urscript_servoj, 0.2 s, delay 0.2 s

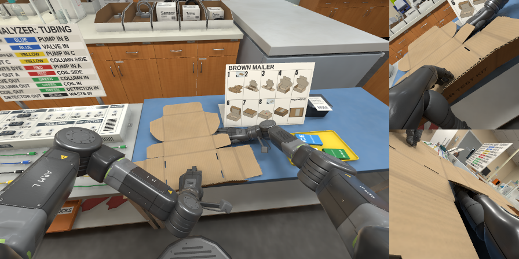R joints 55 27 -66 33 136 -68 -107, 552 -175 752, 7 43 -90, 15 89 44, 29, tips 56 104 75, 27 143 98, 4 153 102, -18 145 98, -40 121 88. L joints 73 12 -118 123 12 -93 125, 320 -33 813, 14 -15 -98, -99 4 -15, 96, tips 15 12 123, 21 -106 124, 4 -107 125, -12 -106 122, -28 -101 104. Torso joints 307. Base. Head -3 46. Camera 87 -5 1397, 67 -3 -74, -5 -100 0
servoj([0.9573, 0.4706, -1.1576, 0.5798, 2.3787, -1.1837, -1.8627]) # right
rq_move(177) # right
set_thumb([0.056, 0.104, 0.075]) # right
set_index([0.027, 0.143, 0.098]) # right
set_middle([0.004, 0.153, 0.102]) # right
set_ring([-0.018, 0.145, 0.098]) # right
set_little([-0.040, 0.121, 0.088]) # right
servoj([1.2714, 0.2091, -2.0667, 2.1508, 0.2180, -1.6251, 2.1802]) # left
rq_move(0) # left
set_thumb([0.015, 0.012, 0.123]) # left
set_index([0.021, -0.106, 0.124]) # left
set_middle([0.004, -0.107, 0.125]) # left
set_ring([-0.012, -0.106, 0.122]) # left
set_little([-0.028, -0.101, 0.104]) # left
set_torso([0.307])
set_base([0.000, 0.000, 0.0000])
set_head([-0.0496, 0.8010])

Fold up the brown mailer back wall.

servoj([0.9587, 0.4702, -1.1575, 0.5799, 2.3795, -1.1855, -1.8622]) # right
rq_move(183) # right
set_index([0.027, 0.144, 0.096]) # right
set_middle([0.005, 0.151, 0.104]) # right
set_ring([-0.018, 0.145, 0.097]) # right
set_little([-0.040, 0.122, 0.086]) # right
servoj([1.2519, 0.2104, -2.0777, 2.1192, 0.2053, -1.5949, 2.1795]) # left
set_thumb([0.015, 0.013, 0.123]) # left
set_middle([0.004, -0.105, 0.125]) # left
set_little([-0.028, -0.103, 0.102]) # left
set_base([0.000, 0.000, -0.0001])
set_head([-0.0521, 0.7996])
